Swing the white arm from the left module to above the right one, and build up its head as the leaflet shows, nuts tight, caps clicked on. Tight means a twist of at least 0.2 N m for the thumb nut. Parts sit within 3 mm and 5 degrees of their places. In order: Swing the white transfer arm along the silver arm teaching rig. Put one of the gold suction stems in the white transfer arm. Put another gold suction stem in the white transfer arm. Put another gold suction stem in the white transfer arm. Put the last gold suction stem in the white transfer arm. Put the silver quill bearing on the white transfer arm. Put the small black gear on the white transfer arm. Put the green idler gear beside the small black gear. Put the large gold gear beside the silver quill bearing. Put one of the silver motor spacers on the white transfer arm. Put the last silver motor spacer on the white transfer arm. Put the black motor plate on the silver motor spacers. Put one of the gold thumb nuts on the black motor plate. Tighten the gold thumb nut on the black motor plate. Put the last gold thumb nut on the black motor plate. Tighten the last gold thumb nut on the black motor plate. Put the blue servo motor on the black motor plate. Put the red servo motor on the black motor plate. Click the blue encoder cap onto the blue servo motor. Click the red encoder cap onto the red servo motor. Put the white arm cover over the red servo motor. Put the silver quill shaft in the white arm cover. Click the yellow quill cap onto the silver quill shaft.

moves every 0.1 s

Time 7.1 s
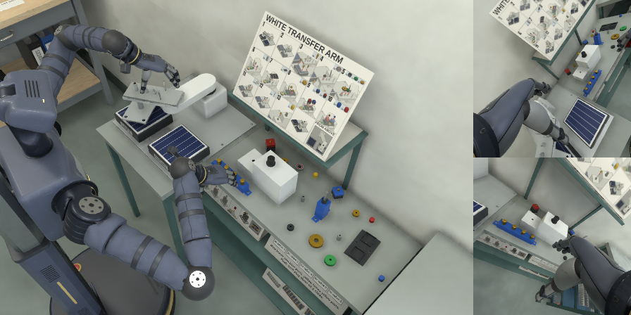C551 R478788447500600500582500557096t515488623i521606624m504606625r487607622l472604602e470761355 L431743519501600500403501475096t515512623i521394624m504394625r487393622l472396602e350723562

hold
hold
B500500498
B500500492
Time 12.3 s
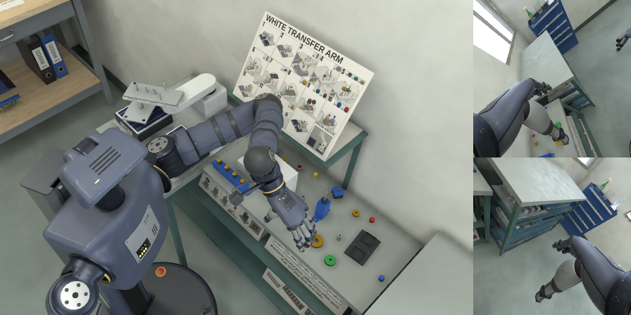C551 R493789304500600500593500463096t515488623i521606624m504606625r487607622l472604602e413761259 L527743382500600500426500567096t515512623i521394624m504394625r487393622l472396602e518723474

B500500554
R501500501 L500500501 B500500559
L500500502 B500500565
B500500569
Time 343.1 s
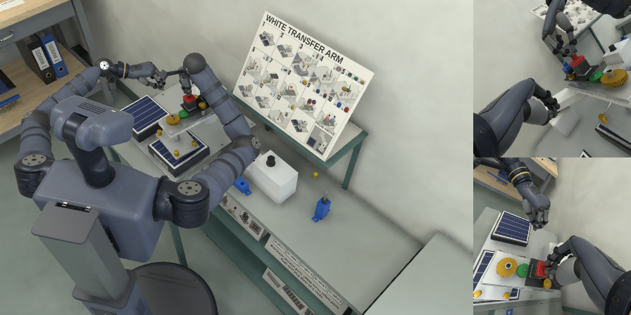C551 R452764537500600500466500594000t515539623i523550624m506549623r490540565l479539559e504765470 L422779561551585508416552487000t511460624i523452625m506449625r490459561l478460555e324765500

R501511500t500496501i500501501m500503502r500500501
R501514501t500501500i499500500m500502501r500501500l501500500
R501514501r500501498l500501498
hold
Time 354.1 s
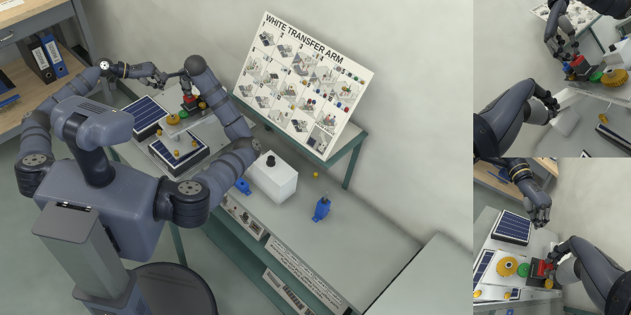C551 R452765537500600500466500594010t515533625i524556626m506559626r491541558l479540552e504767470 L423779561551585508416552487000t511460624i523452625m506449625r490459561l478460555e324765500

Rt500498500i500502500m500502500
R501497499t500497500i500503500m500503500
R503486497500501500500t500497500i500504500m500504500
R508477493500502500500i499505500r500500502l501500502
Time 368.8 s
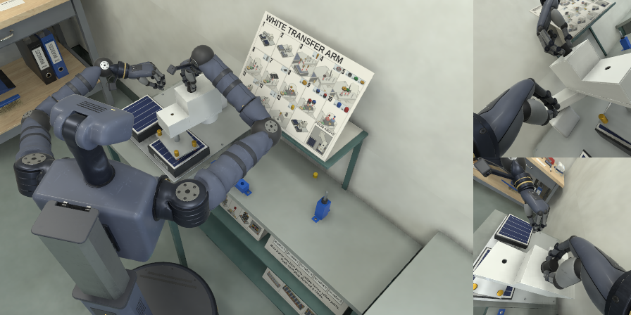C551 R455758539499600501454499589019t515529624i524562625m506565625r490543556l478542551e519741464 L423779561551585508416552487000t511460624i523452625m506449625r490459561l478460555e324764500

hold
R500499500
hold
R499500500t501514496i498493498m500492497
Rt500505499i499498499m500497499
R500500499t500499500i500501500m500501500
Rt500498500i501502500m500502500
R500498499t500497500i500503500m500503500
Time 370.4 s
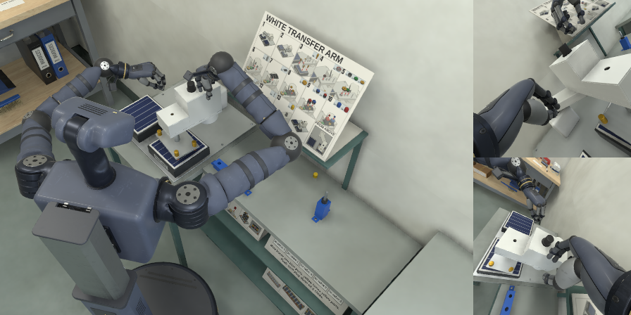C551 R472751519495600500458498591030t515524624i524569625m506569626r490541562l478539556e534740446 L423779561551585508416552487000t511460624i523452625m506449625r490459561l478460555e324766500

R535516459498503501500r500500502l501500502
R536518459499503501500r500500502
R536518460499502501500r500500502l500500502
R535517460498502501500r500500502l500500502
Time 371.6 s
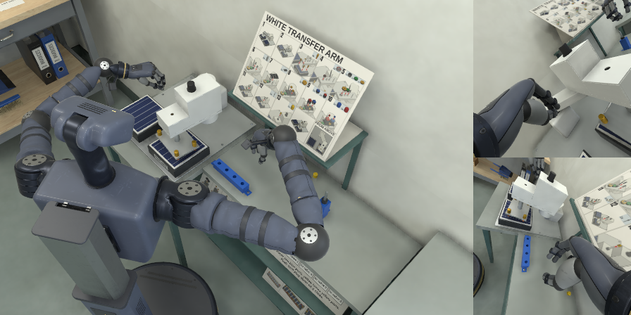C551 R516774466490600499474499597030t515524624i524569625m507569626r490540566l478539560e539733366 L423779561551585508416552487000t511460624i523452625m506449625r490459561l478460555e324765500

R536521463499513501500
R537523464499516501500
R538524467500517501500e476494470
R540524470500517501500e480497476
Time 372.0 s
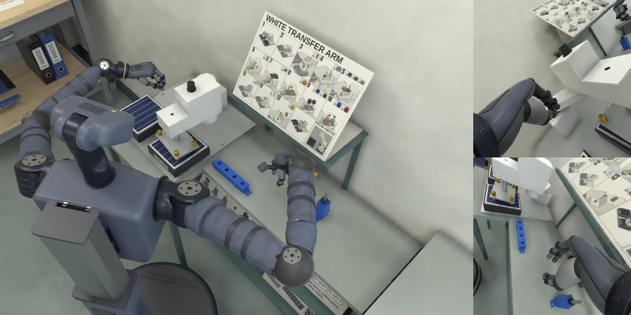C551 R532784451488599501496499600030t515524624i524569625m507569626r490540566l478539560e527728349 L422779561551585508416552487000t511460624i523452625m506449625r490459561l478460555e324765500

R543524474499516500500e487499485
R546525477499514500500
R548523483500514501500
R549518489500515502500
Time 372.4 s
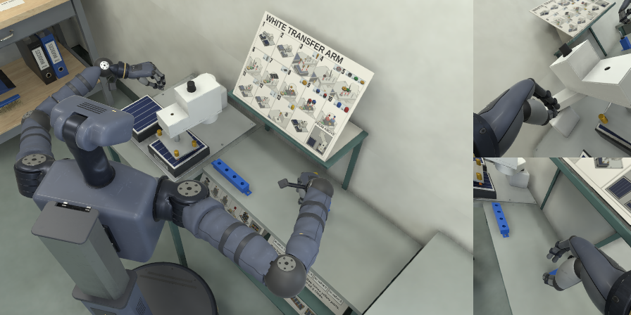C551 R551794441487599503518499598030t515524624i524569625m507569626r490540566l478539560e523729345 L422779561551585508416552487000t511460624i523452625m506449625r490459561l478460555e324765500

R544508501500516503500
R538498512500517503500
R526493522501516503500
R516493525501513502500
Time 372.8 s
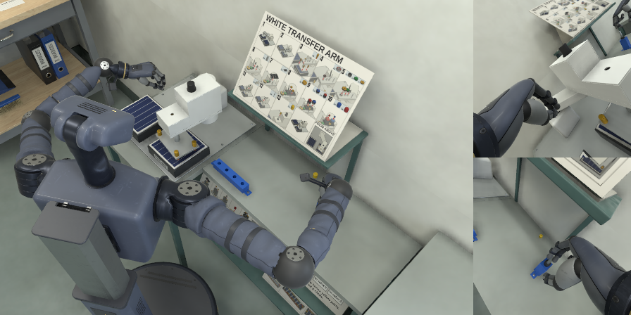C551 R567795444483598508541500591030t515524624i524569625m507569626r490540566l478539560e529729351 L423779561551585508416552487000t511460624i523452625m506449625r490459561l478460555e324765500

R507496517501507501500
hold
hold
hold
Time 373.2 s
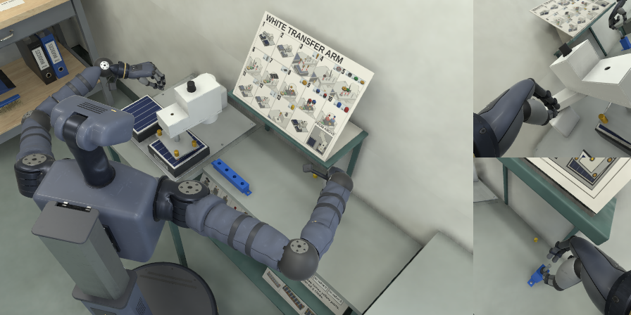C551 R569794449482598509547500589030t515524624i524569625m507569626r490540566l478539560e531728354 L423779561551585508416552487000t511460624i523452625m506449625r490459561l478460555e324765500

hold
R505509504
R510517508
R509519507
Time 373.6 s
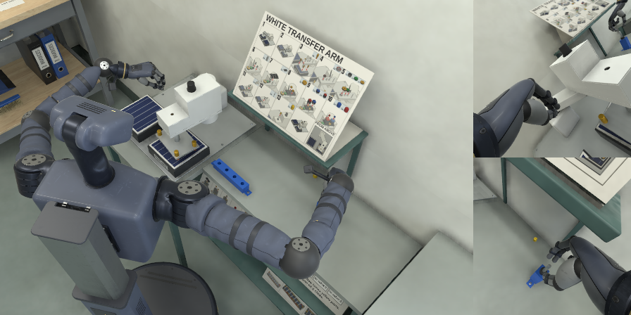C551 R571798450482598510546500589030t515524624i524569625m507569626r490540566l478539560e533729357 L422779561551585508416552487000t511460624i523452625m506449625r490459561l478460555e324765500

R506517504
R502515501
R500515500
R500516500
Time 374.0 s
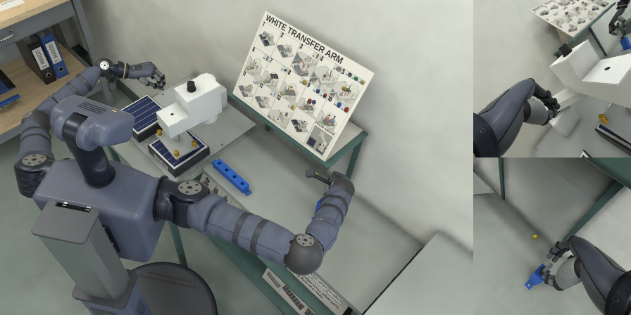C551 R573805451482598509546500589030t515524624i524569625m507569626r490540566l478539560e535731359 L422779561551585508416552487000t511460624i523452625m506449625r490459561l478460555e324765500

R500516500
R500516500
R500515500
R499515500
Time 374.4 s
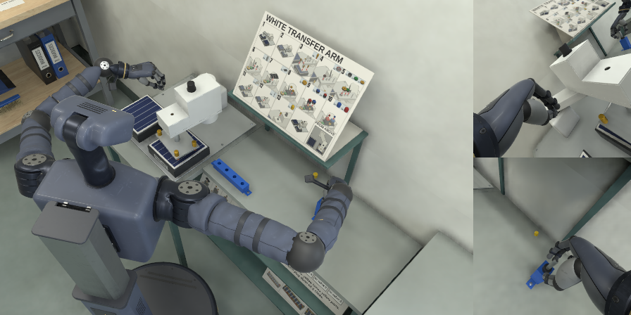C551 R573812451482598509546500589030t515524624i524569625m507569626r490540566l478539560e536732361 L423779561551585508416552487000t511460624i523452625m506449625r490459561l478460555e324765500

R500514500t500504500i500495500m500495500
R500509500t500505500m500494500
Ri500494500m500494500
Rt500501500i500495500m500500499
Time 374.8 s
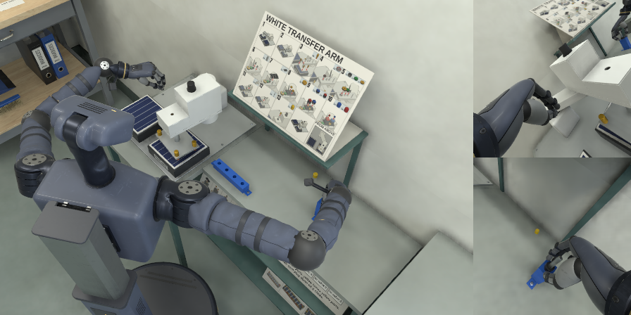C551 R573815452483598510547499589024t515527624i524564626m507566626r490540566l478539560e537733363 L423779561551585508416552487000t511460624i523452625m506449625r490459561l478460555e324765500

R499501499t501513497i499494498m499492497r500500499l500500499
Rt503526491i498489496m499485494r500500497l501500497
Rt503527490i498490496m499484494
Rt503528489m500483493r500500497l501500497
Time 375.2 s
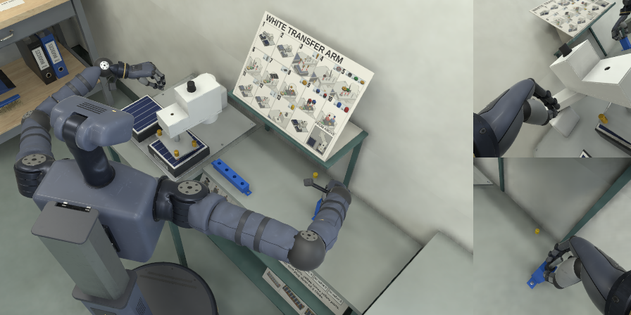C551 R573816451483598510547499589019t515529624i523558624m506567626r490540563l479539557e537733363 L422779561551585508416552487000t511460624i523452625m506449625r490459561l478460555e324765500

Rt503529489i498492497r500500497l500500498
Rt503529488i498491496r500500497l500500498
Rt503530487m499482492r500500497l500500498
R499498500t503531487i498490496m499481492l501501498
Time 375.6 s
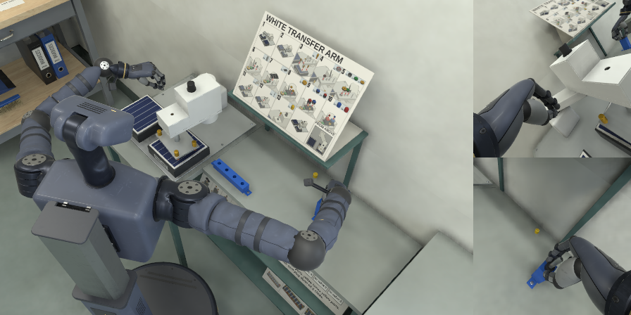C551 R573816451483598510547499588019t516529624i523558624m507568626r490540560l479539555e537733362 L422779561551585508416552487000t511460624i523452625m506449625r490459561l478460555e324765500

R499485500r500501498l501501498
R500470500r500501498l500501498
R501457499t502528488i498485495m499486495
R500456498t501524491i499487496m499488496r499501498l500501498
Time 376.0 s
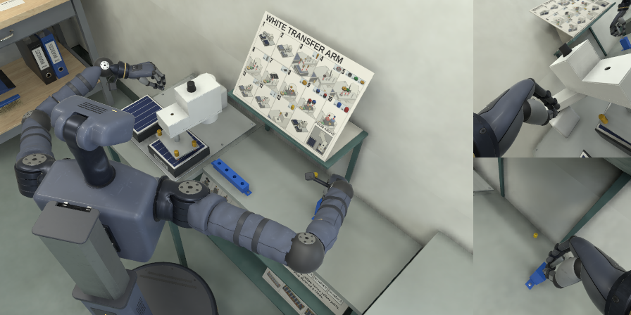C551 R573805451483598510546500589012t516534623i523559624m506562624r491541558l479541552e535731359 L423779561551585508416552487000t511460624i523452625m506449625r490459561l478460555e324765500

R500460492500497500500t501518494i499490497m500491497
R498469485500493501500m500490497r499501499l500501499
R493482475500488501500t501517494i498494498r500502499
R488493470500483500500t501515495i499495498m500492497
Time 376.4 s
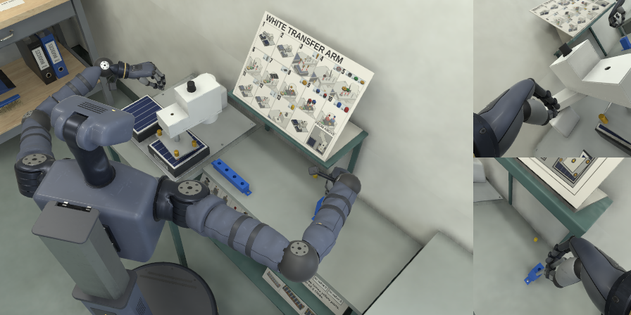C551 R571792445482598508538500593012t516534623i523557624m506563626r490542556l478542551e530730353 L423779561551585508416552487000t511460624i523452625m506449625r490459561l478460555e324765500

R479499475500481500500t501512496i499496498m500493497
R470501484499481501500t501510497e491510487
R459501497499482501500e494506492
R452499507500482500500t501511496i499495498
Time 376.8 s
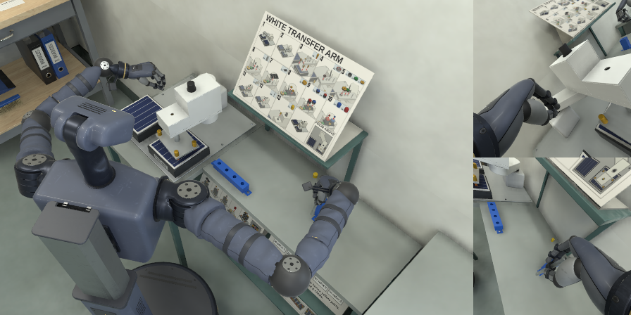C551 R559792438480598502511500599012t516533624i523558624m506563626r490543556l478542551e526733347 L423779561551585508416552487000t511460624i523452625m506449625r490459561l478460555e324765500

R449496514500482500500t501514495i499494498m500492497
R450492519500483500500t501515495i498493498
R452487522500484501500t501517494i498492497m500490496
R454482524500483501500t501518494i498491497
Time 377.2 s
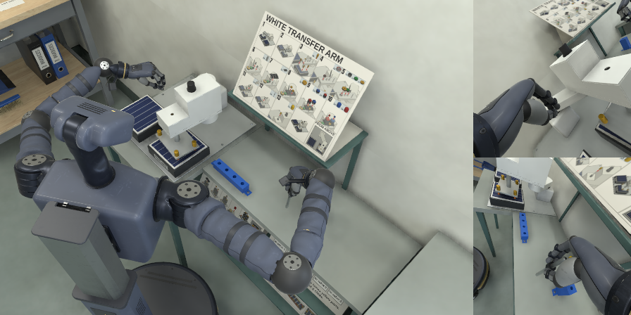C551 R537789446481598497485500599012t516534623i523558624m505563626r490543556l478542551e528732349 L423779561551585508416552487000t511460624i523452625m506449625r490459561l478460555e324765500

R456478525500483501500t501517494
R457476525500483501500i499492497
R457477526500483500500t501515495m500491497
R457479527500483500500
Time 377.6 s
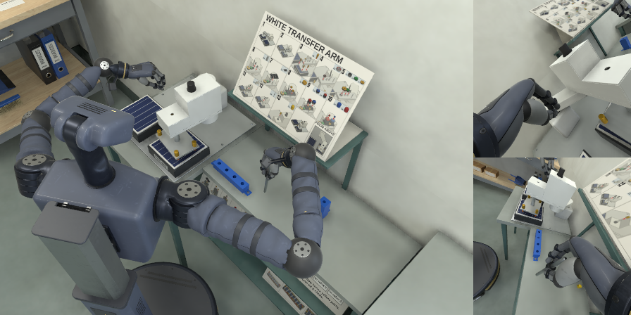C551 R519779456482598492461500592012t516534623i524557624m506563626r490543556l478542551e536734360 L423779561551585508416552487000t511460624i523452625m506449625r490459561l478460555e324765500

R456482528500483501500t501513496i498494497m500492497
R456483529500483501500t501512496m501493497
R457484530500482500500t501511497i499495498
R457484531500482500500t501512496i499494498
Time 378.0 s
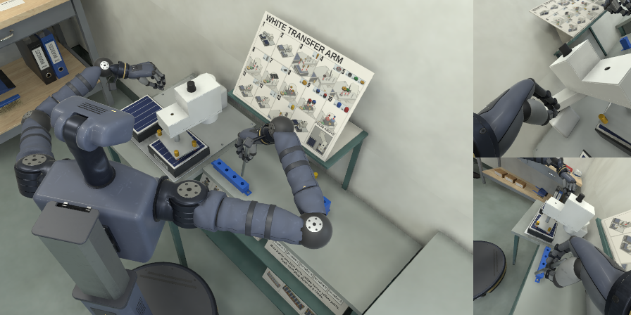C551 R500772469485598487438501578012t516533624i523557624m506563626r490543556l478542551e545739383 L423779561551585508415552487000t511460624i523452625m506449625r490459561l478460555e324765500

R458483532500483501500t501514496m500492497
R459483533501483501500e501507571
R460484534501483500500e495501570
R460484534500483500500t501513496
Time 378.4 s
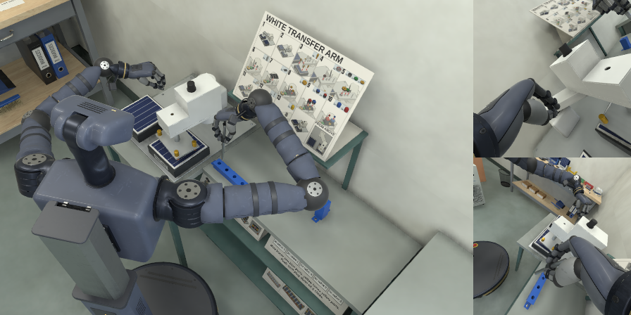C551 R483765483488598484420500560012t516533624i523557624m507563626r490543556l478542551e546743413 L423779561551585508415552487000t511460624i523452625m506449625r490459561l478460555e324765500

R460484535500484500500
R460485536500484500500t501511496m499493497
R461486536501485500500i499495498
R460486536501485501500m500494498
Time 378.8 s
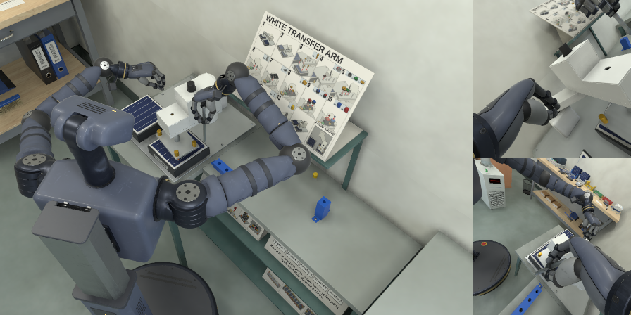C551 R467759499493598481408500539012t516533624i523557624m506563626r490543556l478542551e537742442 L423779561551585508416552487000t511460624i523452625m506449625r490459561l478460555e324765500

R460486535501485500500t502512496i499494498m500493498e461489553 Le500500500
R459487535500486500500t502515495i499493497m500492497e457486548
R459487534500486500500e453485544
R460488533501486500500
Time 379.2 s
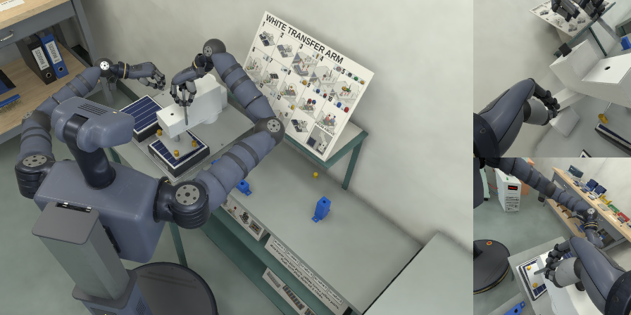C551 R450753514496598480402500518012t517533623i523557624m506563626r490543556l478542551e518737464 L423779561551586508415552487000t511460624i523452625m506449625r490459561l478460555e324765500

R462492531501487500500
R467499526501489500500
R480505516501494500500
R493508506501498500500
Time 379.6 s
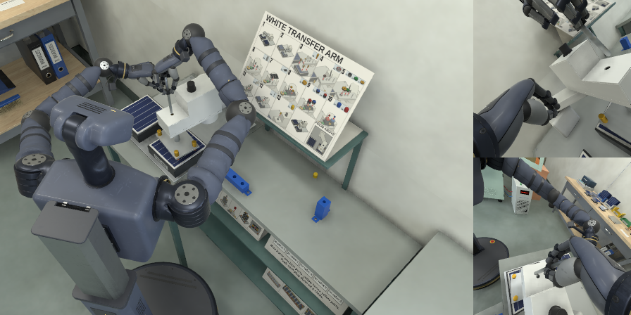C551 R436752526500598480400500502012t517533623i523557624m506563626r490543556l478542551e500734476 L422779561551585508416552487000t511460624i523452625m506449625r490459561l478460555e324765500

R501506501
hold
hold
hold
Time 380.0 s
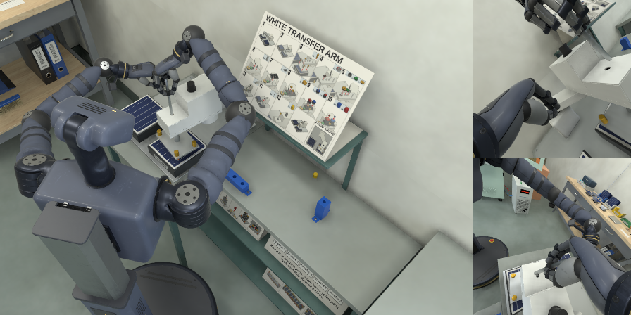C551 R436754526500598480400500502012t517533623i523557624m506563626r490543556l478542551e500734476 L423779561551585508416552487000t511460624i523452625m506449625r490459561l478460555e324765500

R499500498502500498500
R500501497504500496500
R500501496505500495500
R499501496505500495500
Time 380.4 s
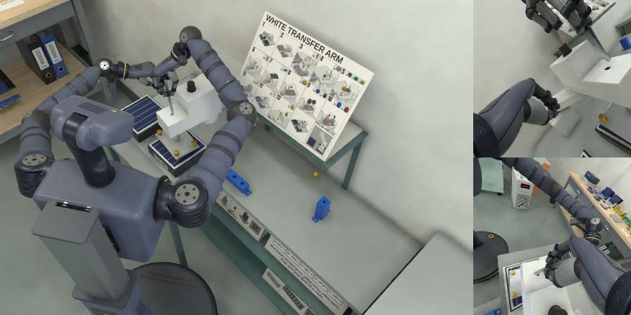C551 R436754525504599485400505502012t517533623i523557624m506563626r490543556l478542551e501734476 L423779561551585508416552487000t511460624i523452625m506449625r490459561l478460555e324765500

R499501498
R499502499501500499500
R500502500
R500502500
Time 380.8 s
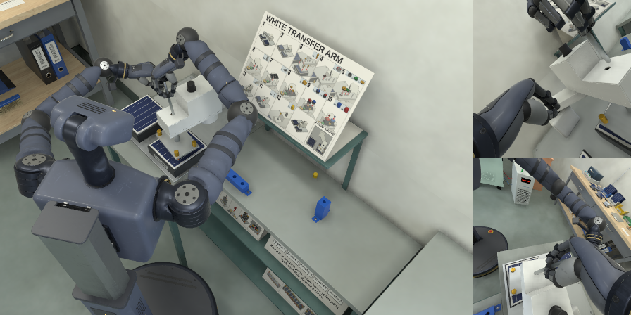C551 R436755525507599488400508502012t517533623i523557624m506563626r490543556l478542551e501733475 L423779561551585508416552487000t511460624i523452625m506449625r490459561l478460555e324765500

hold
hold
hold
R496500505
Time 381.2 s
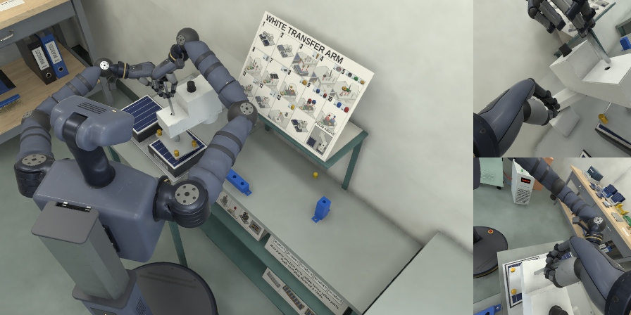C551 R436756525507599488400508502012t517533623i523557624m506563626r490543556l478542551e501734475 L423779561551585508416552487000t511460624i523452625m506449625r490459561l478460555e324765500

R493501509
R494503507
R497504503
R500504500
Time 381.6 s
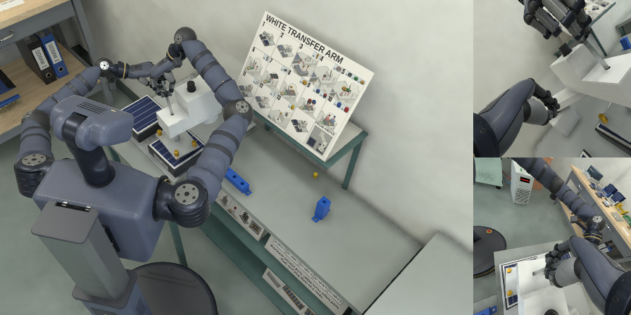C551 R434757528507599488400508502012t517533623i523557624m506563626r490543556l478542551e498734477 L422779561551585508416552487000t511460624i523452625m506449625r490459561l478460555e324765500

R501503499
hold
R499501500
R499500500
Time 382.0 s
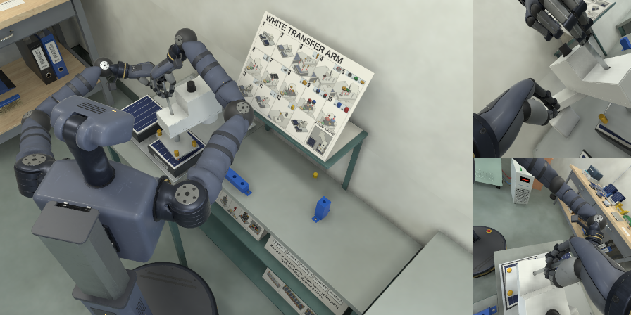C551 R434758528507599488400508502012t517533623i523557624m506563626r490543556l478542551e498734477 L422779561551585508416552487000t511460624i523452625m506449625r490459561l478460555e324765500

hold
hold
R501508498
R502516497e508506497
R503521497
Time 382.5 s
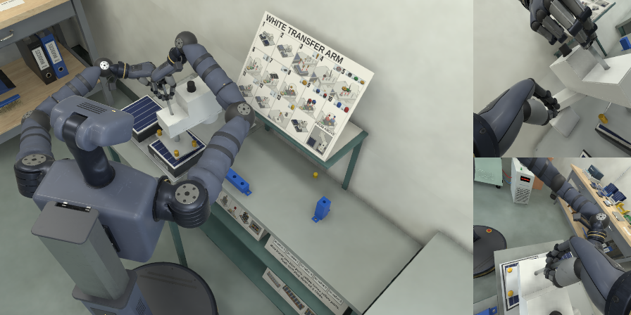C551 R434761527507599488400508502012t517533623i523557624m506563626r490543556l478542551e500736476 L422779561551585508416552487000t511460624i523452625m506449625r490459561l478460555e324765500

R503520497
R503524497t500516495i498493498
R503524499t497511496i499498500m500492497
R503522499i500499500m500496499
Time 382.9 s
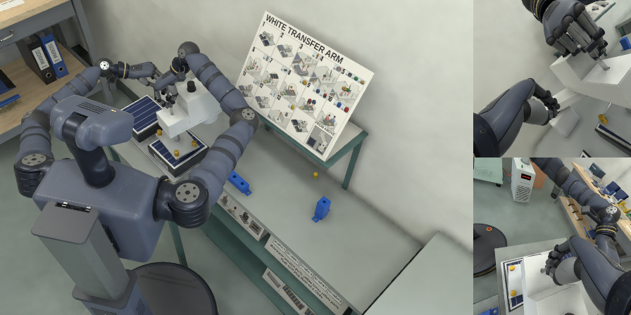C551 R435770526507599488400508502000t518542621i522553623m506556623r490543556l478542551e503741475 L423779561551585508416552487000t511460624i523452625m506449625r490459561l478460555e324765500

R502520497t498505499i500499501m500499501
R501518497t498501500i501500501m500499500
R502519498t497499501i501501501m500500501
R502517500t495491503i501507502m500506502r500497510l501498506
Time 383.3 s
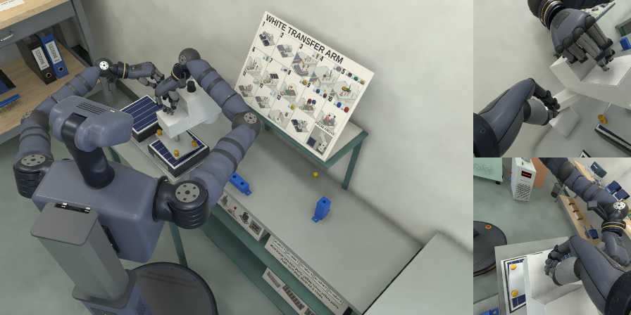C551 R436775524508599489400508502000t519539622i523554624m506554623r490543555l478542551e504744474 L422779560551585508416552487000t511460624i523452625m506449625r490459561l478460555e324765500

Rt494491503r500497510
Rt494493502m500505501r500498506
R502511502t496497500r500500502
R503510502499500502500r500500502l500500502
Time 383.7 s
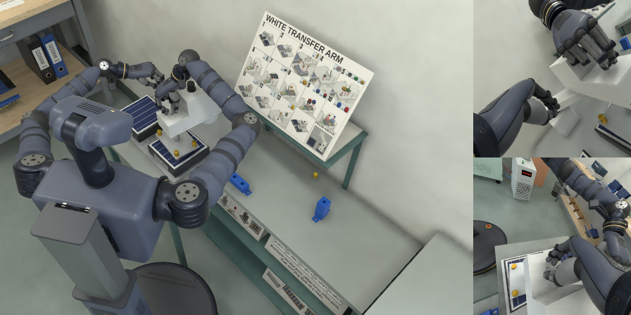C551 R436775524508599489400508502017t514529626i523560626m506561625r490540564l479540556e505744474 L422779560551585508416552487000t511460624i523452625m506449625r490459561l478460555e324765500

R505504502503500509500t498501499
R507500502506499516500t499503500e522516486
R508501503504495513500t499504500l500500501
R507504502501493507500t500505499
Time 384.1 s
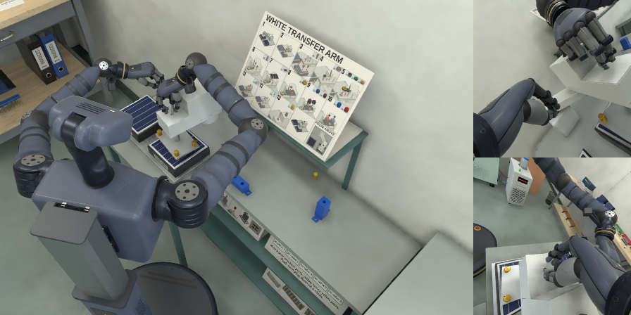C551 R436774525496600497400496499017t513529626i523560626m506561625r490540566l479540558e509748471 L422779560551585508416552487000t511460624i523452625m506449625r490459561l478460555e324765500

R505506502499504504500t500505499
R504506503498516504500t501506498l500499501
R505508502498511503500t501507498
R505510502498500503500t501508498
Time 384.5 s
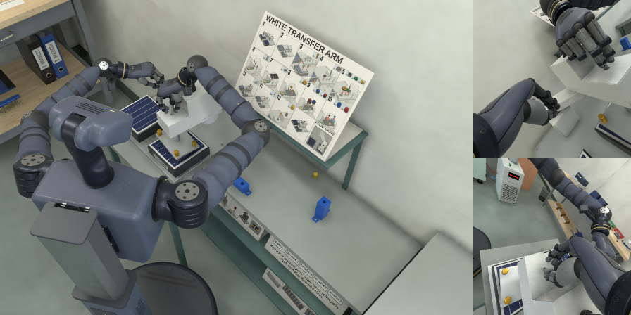C551 R436774525495600499401495509016t513530625i523560626m506561625r490540566l478539559e512748469 L422779560551585508416552487000t511460624i523452625m506449625r490459561l478460555e324765500

R504511503498495503500
R504512503498495504500t501507498
R504513503498496504500t501508498
Rt501509498
